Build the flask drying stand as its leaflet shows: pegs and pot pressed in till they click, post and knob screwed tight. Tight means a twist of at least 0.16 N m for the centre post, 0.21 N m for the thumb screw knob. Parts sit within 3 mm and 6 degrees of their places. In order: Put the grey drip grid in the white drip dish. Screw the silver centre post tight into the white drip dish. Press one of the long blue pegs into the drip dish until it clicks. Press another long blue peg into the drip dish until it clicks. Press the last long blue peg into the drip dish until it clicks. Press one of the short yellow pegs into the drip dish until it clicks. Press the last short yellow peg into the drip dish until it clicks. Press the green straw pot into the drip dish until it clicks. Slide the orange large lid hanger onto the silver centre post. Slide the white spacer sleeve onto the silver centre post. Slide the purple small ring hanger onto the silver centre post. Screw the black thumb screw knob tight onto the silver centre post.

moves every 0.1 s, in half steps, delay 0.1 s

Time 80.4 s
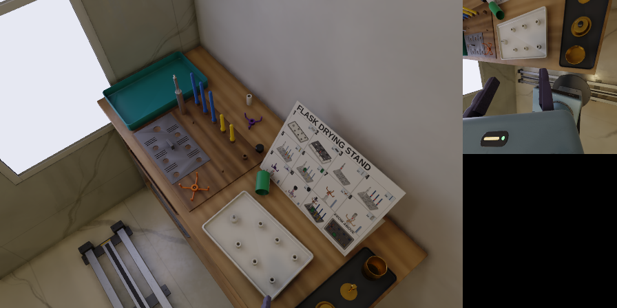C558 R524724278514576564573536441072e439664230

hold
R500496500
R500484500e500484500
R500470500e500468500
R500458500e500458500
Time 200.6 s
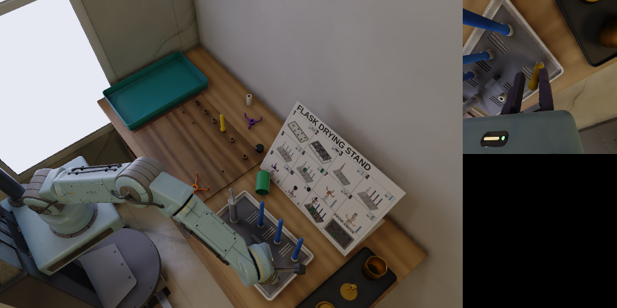C558 R518763311536593507521500402025e437685350

R479432508500496500500
R479424527500494500500e465444515
R479422551500492500500
R479424568500488500500
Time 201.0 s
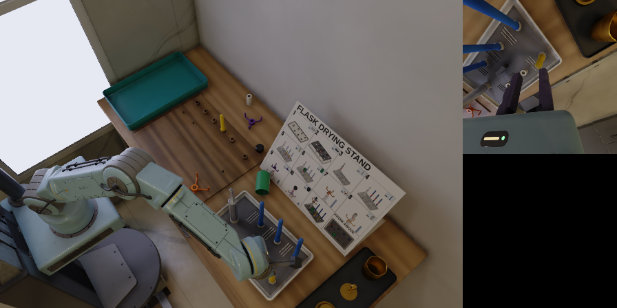C558 R514749313536593508523500403030e432676351

R482432580500486500500
R479440586500486500500
R477452595501484501500
R475466599500480503500
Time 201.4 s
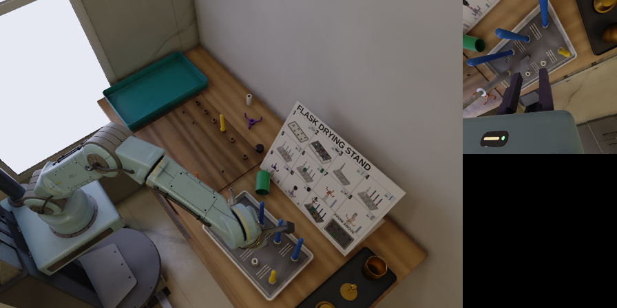C558 R510734330535593512533499405030e423664361

R476482602499478501500
R473492605500478500500
R473498605500480500500
R473500605500480500500
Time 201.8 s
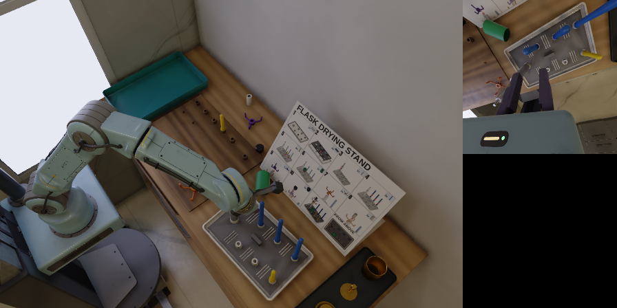C558 R504729352533593517547499412030e415656370

R473502608501480501500
R473506605501480501500
R474512603500482500500
R474516603500486500500
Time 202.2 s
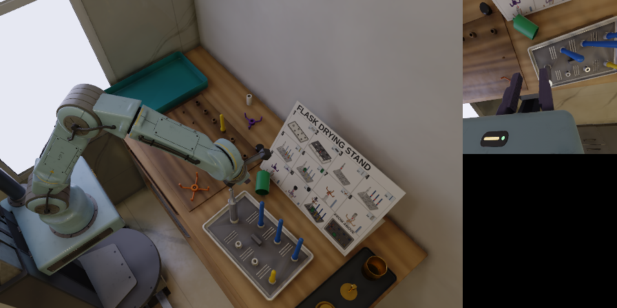C558 R498730375529593522559500420030e409652379

R473524602500488500500
R474530600500488500500
R474532600501490501500e493504532
R474534600501492501500
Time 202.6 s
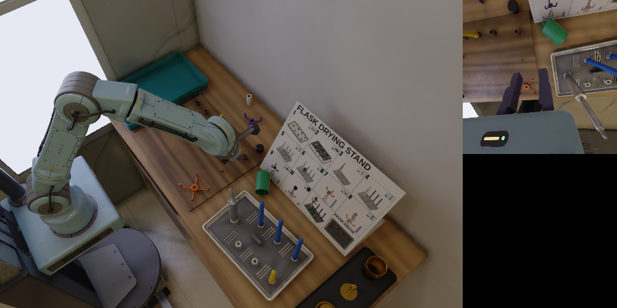C558 R492736400527593525568500427030e406652389

R474534598500492500500
R475534599500490500500
R473534599500490500500
R474534598500492500500
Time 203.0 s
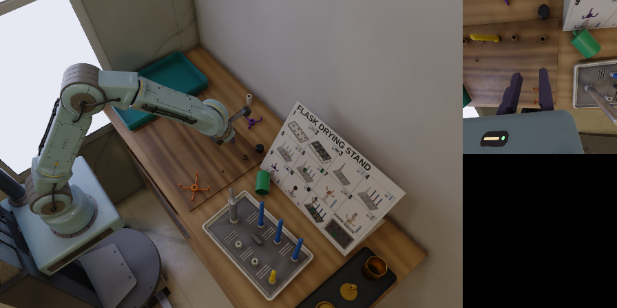C558 R488742419525593526572500431030e405653396

R474534598500492500500
R475534596500492500500
R478530588500492500500
R481526575500494500500
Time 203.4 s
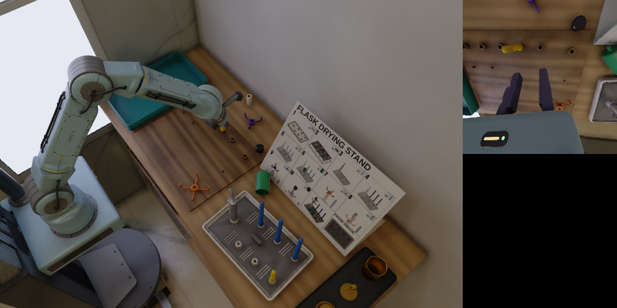C558 R482750440524593528576500435030e405657407

R487518550500496500500
R492510530
R496502513
hold
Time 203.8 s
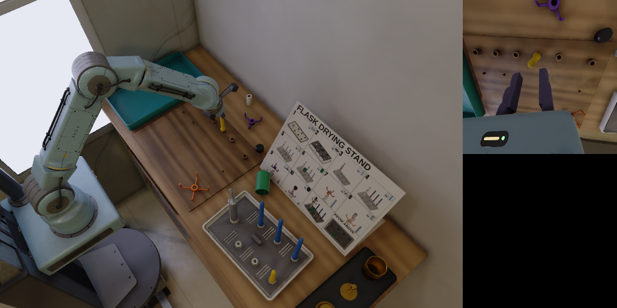C558 R479754452523593528578500438030e405661414

R501500499
hold
hold
R501510501
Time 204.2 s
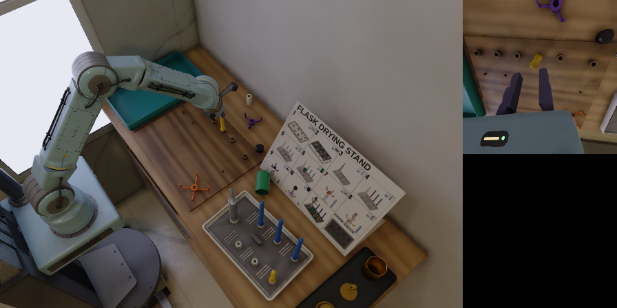C558 R479754453523593528578500438030e405661414

R504520504
R506534508
R508542512
R506540514
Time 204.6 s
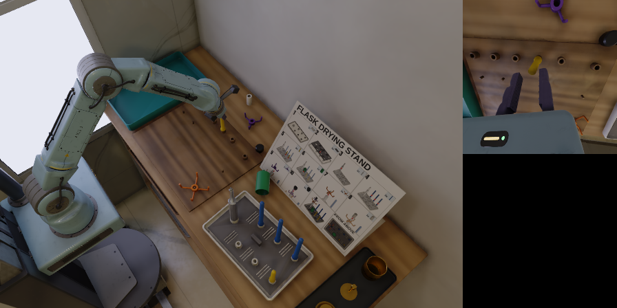C558 R480761455523593528578500438030e408665416

R503532511e520518502
R502522510e514512499
R500514506e509508502
R499506504e503502503
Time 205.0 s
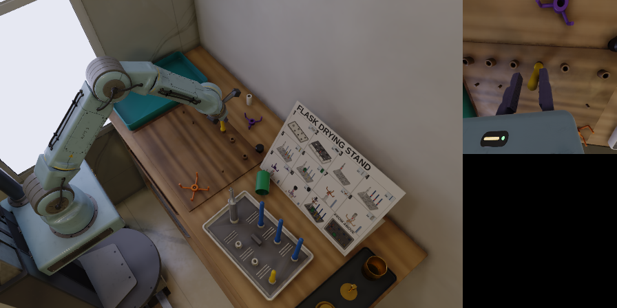C558 R481766456523593528578500438030e411668417

hold
hold
R500500500500500500470
hold
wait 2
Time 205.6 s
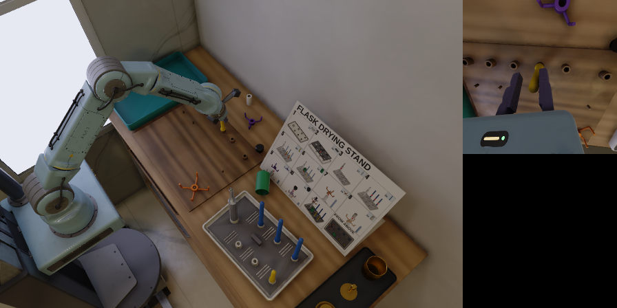C558 R481766457523593528578500438030e411668417

hold
hold
hold
hold
